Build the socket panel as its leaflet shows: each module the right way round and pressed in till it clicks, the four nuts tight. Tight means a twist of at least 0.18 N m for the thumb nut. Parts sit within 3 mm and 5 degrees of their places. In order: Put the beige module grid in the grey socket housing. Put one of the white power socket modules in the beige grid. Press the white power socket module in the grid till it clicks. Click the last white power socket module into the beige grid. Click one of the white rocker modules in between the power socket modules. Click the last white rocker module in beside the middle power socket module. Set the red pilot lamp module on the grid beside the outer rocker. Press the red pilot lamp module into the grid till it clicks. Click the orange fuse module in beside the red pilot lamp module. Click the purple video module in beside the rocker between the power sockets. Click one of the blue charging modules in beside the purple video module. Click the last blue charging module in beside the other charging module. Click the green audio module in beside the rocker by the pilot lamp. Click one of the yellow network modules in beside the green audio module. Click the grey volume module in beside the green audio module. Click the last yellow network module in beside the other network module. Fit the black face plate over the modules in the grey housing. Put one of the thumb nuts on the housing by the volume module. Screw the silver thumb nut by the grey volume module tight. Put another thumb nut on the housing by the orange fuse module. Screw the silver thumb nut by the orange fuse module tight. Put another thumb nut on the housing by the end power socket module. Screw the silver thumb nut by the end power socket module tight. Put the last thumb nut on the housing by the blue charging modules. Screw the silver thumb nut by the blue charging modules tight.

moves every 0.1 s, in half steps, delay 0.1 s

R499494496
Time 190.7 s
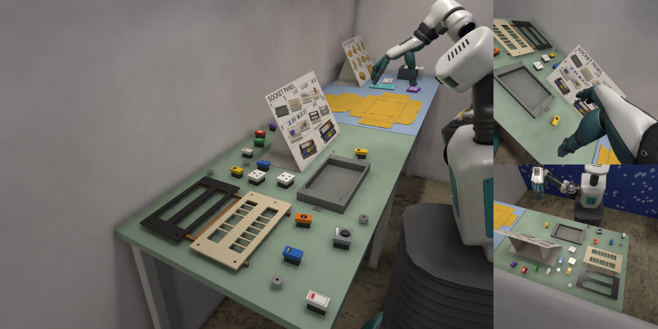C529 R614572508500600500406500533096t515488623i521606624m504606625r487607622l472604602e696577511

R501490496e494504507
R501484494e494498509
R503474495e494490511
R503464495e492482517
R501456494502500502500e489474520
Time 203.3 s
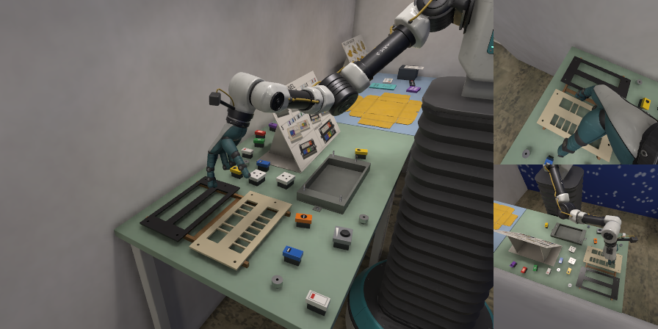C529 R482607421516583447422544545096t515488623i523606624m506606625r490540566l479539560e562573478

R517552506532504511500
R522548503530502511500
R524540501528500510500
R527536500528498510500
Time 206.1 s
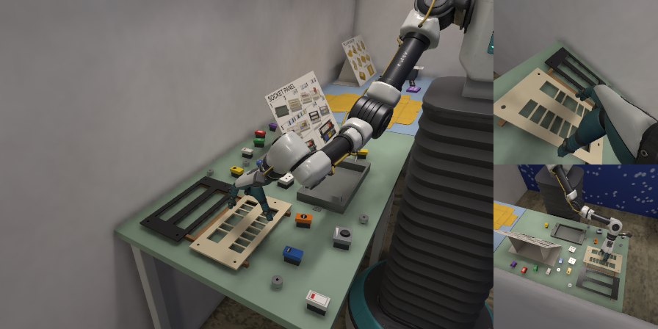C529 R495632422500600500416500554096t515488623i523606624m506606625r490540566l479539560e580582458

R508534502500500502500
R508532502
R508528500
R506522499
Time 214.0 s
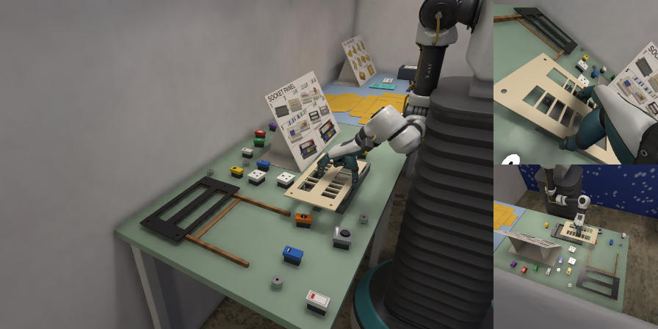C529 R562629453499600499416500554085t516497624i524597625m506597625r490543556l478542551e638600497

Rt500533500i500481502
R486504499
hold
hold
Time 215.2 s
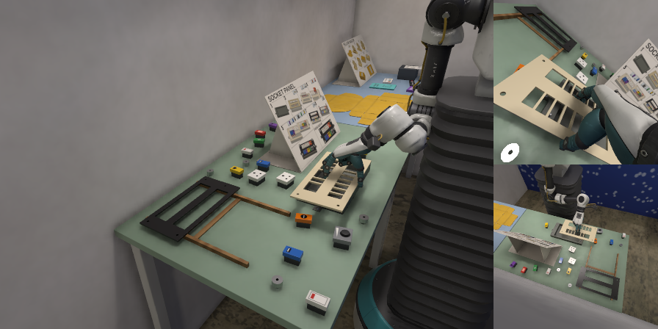C529 R565629455499600499416500554085t515496624i524596626m506597625r490543556l478542551e639599499

R518500547
R520500547500502500500
R519498545
R520498541
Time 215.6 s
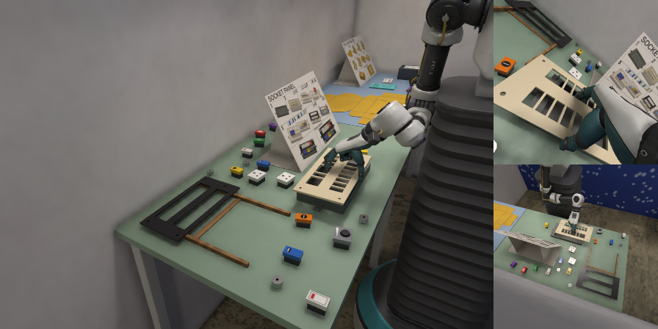C529 R568630464499600499416500554085t515496624i524596626m506597625r490543556l478542551e642597510

R517500536
R515504532
R513508523
R511512515
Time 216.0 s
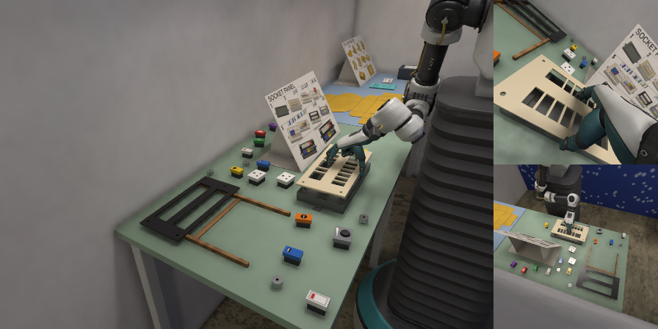C529 R571630472499600499416500555085t515496624i524596626m506597625r490543556l478542551e644592520

R508512510
R505510505
R503504503
hold
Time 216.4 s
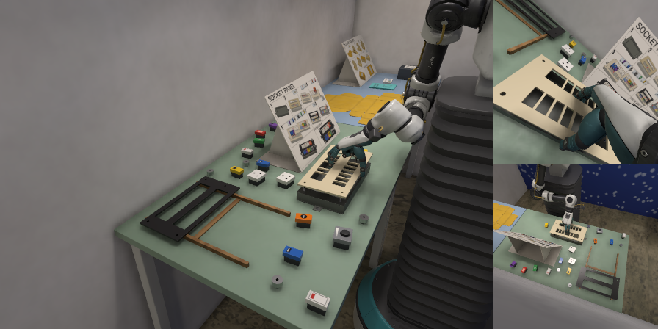C529 R573633474499600499416500555085t515496624i524596626m506597625r490543556l478542551e646591523

hold
hold
R500498498500500502500
R500500500499500504500
R500502502497500503500
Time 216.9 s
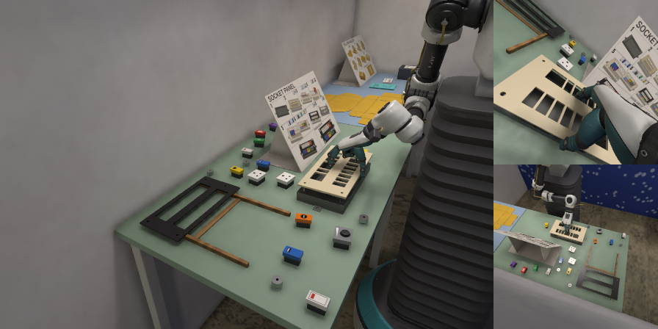C529 R573634475498600499416500555085t515496624i524596626m506597625r490543556l478542551e646590523

R500504502
R500506500500500502500
R500506498
R501506496
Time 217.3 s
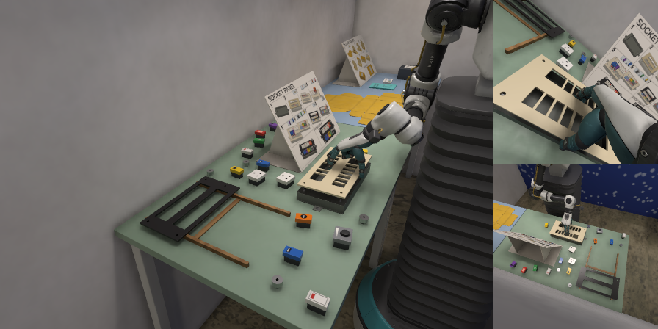C529 R573635476497600497416499555085t515496624i524596626m506597625r490543556l478542551e646589525

R500506498
R500506498
R500506498
R501506496
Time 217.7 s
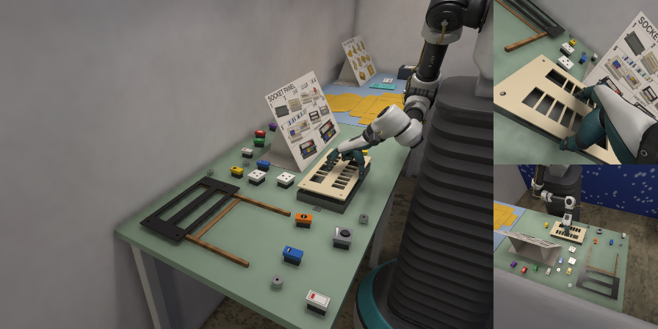C529 R573637476497600498416499555085t515496624i524596626m506597625r490543556l478542551e647589525

R500506498
R500506498
R500506498
R501506496
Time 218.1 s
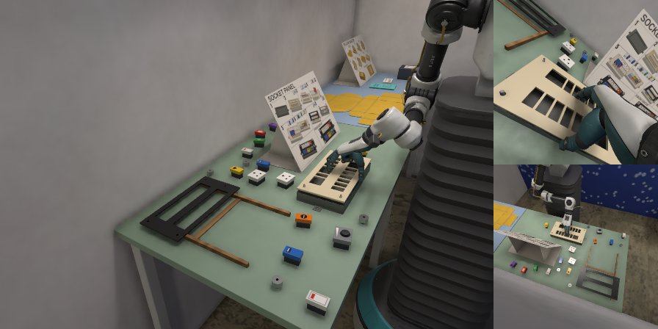C529 R573639476497600498416499555085t515496624i524596626m506597625r490543556l478542551e647589524

R501506496
R500506498t500534499i498483501m500484500
R500506498
hold
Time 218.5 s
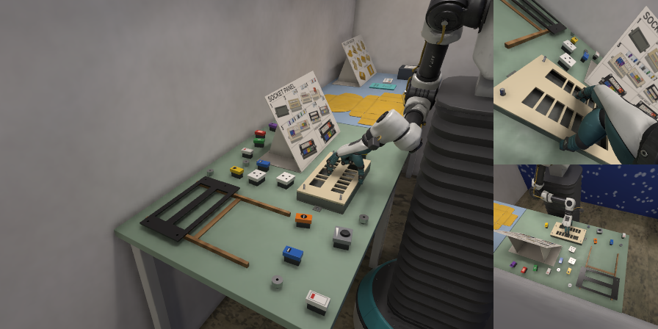C529 R573640475497600497416499555085t515496624i524596625m506597625r490543556l478542551e647590524

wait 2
R500500500t500517501i500491501m500492500
Rt500500501i500500501m500499500
R500498498t500498500i500502500m500502500
Rt500497500i500504500m500505500
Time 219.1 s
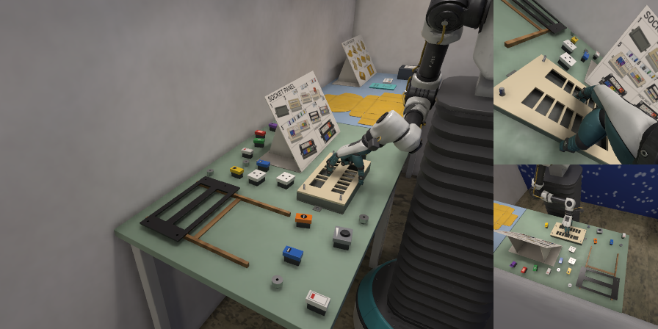C529 R573641475497600498416498555088t515494624i524597626m506597625r490543556l478542551e647590524

Rt500495499i499504500m500508500r500499502l500499501
R500498498t500495499i500504500m500506500r500497503l501497503
Rt500497500i500504499r500498506l501498505
Rr500499504
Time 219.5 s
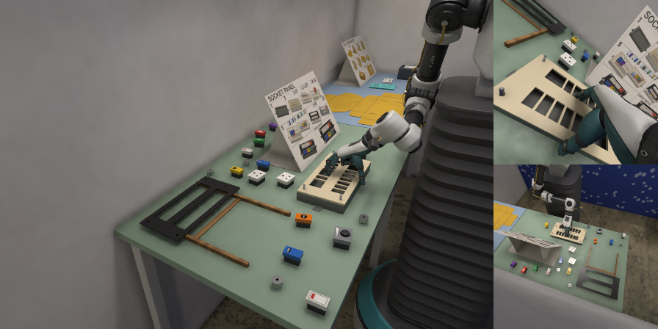C529 R573641476497600498416499555096t515488623i523602625m506605626r490541558l478539553e647590524

Rl500500502
Rr500500502l500501503
Rt500501501
Rr500500502
Rr500500502l500500501
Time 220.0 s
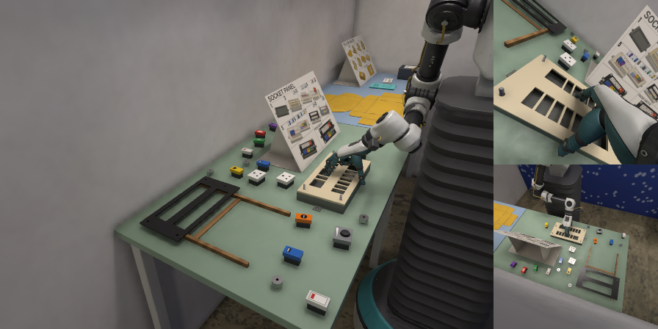C529 R573641476497600498416499555096t515488623i524603625m506605626r490541563l478540557e647590524

Rr500500502
Rr500500502l500499501
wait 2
R500488498
R500478498
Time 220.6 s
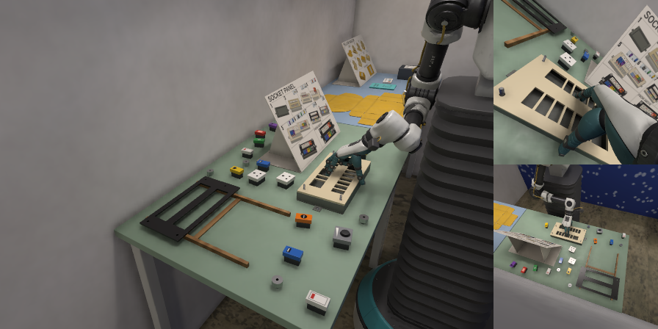C529 R573641476497600498416499555096t515489623i524603625m506605626r490541566l478539559e647590524

R500470498
R500468498
R500466498
R501466496
